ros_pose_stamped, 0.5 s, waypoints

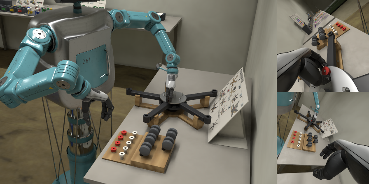R 473 -345 369, 0 0 -100, 26 97 0, 46, tips 15 16 125, 23 77 125, 6 77 126. L 345 361 109, 0 0 -100, -55 83 0, 23, tips 14 -24 124, 24 -63 126, 6 -60 126. Base. Camera 1116 -998 941, -52 72 -46, 80 59 2
right_pose: {position: {x: 0.4728, y: -0.3445, z: 0.3695}, orientation: {x: -0.132, y: -0.991, z: 0.001, w: 0.001}}
right_gripper: {position: 0.0461}
right_thumb: {thumb_x: 0.0153, thumb_y: 0.0161, thumb_z: 0.1246}
right_index: {index_x: 0.0233, index_y: 0.0772, index_z: 0.1255}
right_middle: {middle_x: 0.0060, middle_y: 0.0773, middle_z: 0.1258}
left_pose: {position: {x: 0.3449, y: 0.3610, z: 0.1094}, orientation: {x: -0.289, y: 0.957, z: 0.000, w: 0.001}}
left_gripper: {position: 0.0227}
left_thumb: {thumb_x: 0.0138, thumb_y: -0.0238, thumb_z: 0.1244}
left_index: {index_x: 0.0236, index_y: -0.0634, index_z: 0.1257}
left_middle: {middle_x: 0.0062, middle_y: -0.0597, middle_z: 0.1259}
base: {forward: 0.0000, left: 0.0000, turn_left: 0.000}

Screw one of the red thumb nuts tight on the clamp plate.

right_pose: {position: {x: 0.4727, y: -0.3446, z: 0.3696}, orientation: {x: -0.132, y: -0.991, z: 0.001, w: 0.001}}
right_thumb: {thumb_x: 0.0154, thumb_y: 0.0162, thumb_z: 0.1246}
right_index: {index_x: 0.0232, index_y: 0.0773, index_z: 0.1254}
left_pose: {position: {x: 0.3436, y: 0.3596, z: 0.1093}, orientation: {x: 0.084, y: 0.996, z: 0.001, w: 0.002}}
left_gripper: {position: 0.0043}
left_thumb: {thumb_x: 0.0158, thumb_y: -0.0410, thumb_z: 0.1211}
left_index: {index_x: 0.0224, index_y: -0.0554, index_z: 0.1235}
left_middle: {middle_x: 0.0061, middle_y: -0.0521, middle_z: 0.1225}
base: {forward: 0.0001, left: 0.0001, turn_left: 0.000}
